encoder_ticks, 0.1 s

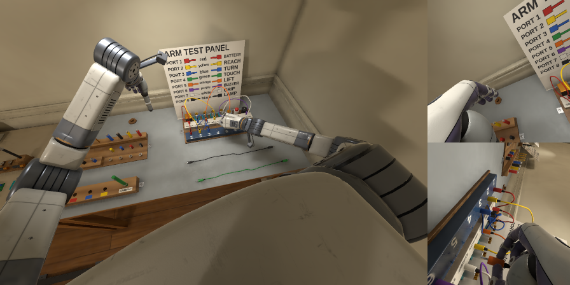R joints 7 55 -36 91 15 -1 -32, 579 -356 106, 82 -28 -50, 35 94 4, 1, tips 18 34 106, 19 57 108, 6 45 64, -10 42 57, -21 41 52. L joints 64 7 -53 88 25 -99 53, 625 -13 355, 0 0 -100, -100 0 0, 96, tips 15 12 123, 21 -106 124, 4 -106 125, -13 -107 122, -28 -104 102. Torso joints 843. Base. Camera 112 -33 740, 48 -25 -84, -46 -89 0
2128,2671,1642,3079,2215,2041,1686,1,18,34,106,19,57,108,6,45,64,-10,42,57,-21,41,52,2774,2126,1450,3049,2336,921,2646,96,15,12,123,21,-106,124,4,-106,125,-13,-107,122,-28,-104,102,843,0,0,2048

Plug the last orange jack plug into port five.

2128,2671,1643,3079,2215,2040,1686,0,18,37,105,20,53,106,6,44,66,-10,41,59,-21,40,54,2774,2126,1449,3049,2336,921,2646,96,15,12,123,21,-106,124,4,-106,125,-13,-107,122,-28,-104,102,843,0,0,2048
